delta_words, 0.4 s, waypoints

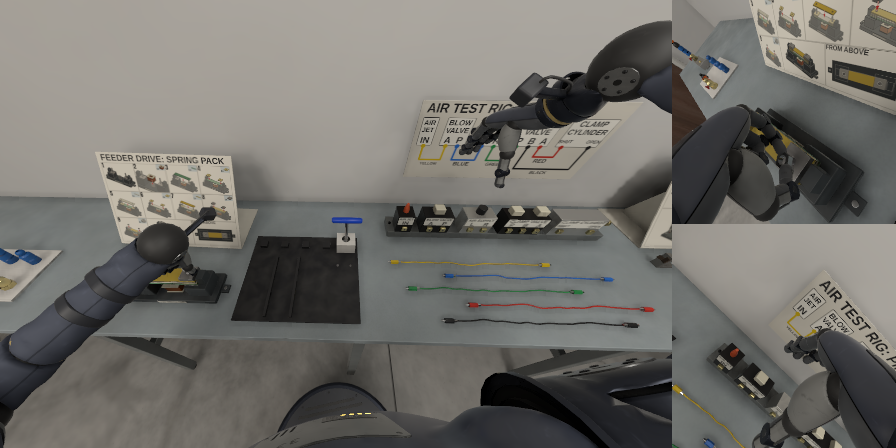R 301 264 399, 0 100 0, -18 0 98, 96, tips 15 -12 123, 21 106 124, 4 106 125, -13 107 122, -28 104 102. L -387 512 297, 1 100 0, 89 0 -45, 5, tips 18 -32 106, 19 -60 108, 6 -45 62, -10 -43 56, -22 -42 51. Base. Camera 621, 0 75 66, 100 0 0

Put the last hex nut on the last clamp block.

R right 0t500500500 L left 7 down 5 ccw 14 close 5t500493496i501509496m500501501r499500501l501501501 B500500500
